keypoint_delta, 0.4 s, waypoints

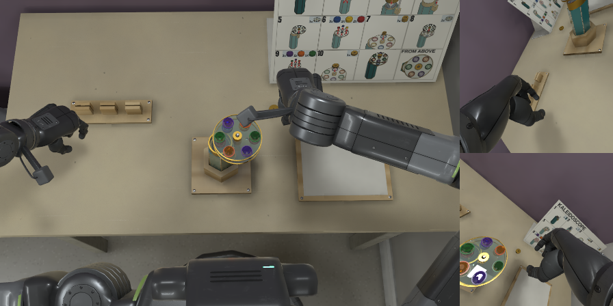R 110 846 366, 0 100 0, -6 0 100, 23, tips 15 20 124, 15 74 125, 7 44 74, -10 41 66, -22 39 59. L -328 963 334, -1 100 0, -65 0 -76, 13, tips 15 -27 125, 15 -67 125, 7 -44 74, -10 -40 66, -21 -39 60. Base. Camera 1091, 1 95 31, 100 -1 0

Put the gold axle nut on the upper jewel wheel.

R500500500500500496500500505t500500500i500500500m500500499r500500500l500500500 L479500481503499504497499497i500501500m500500500r500500500l500500500 B521485501
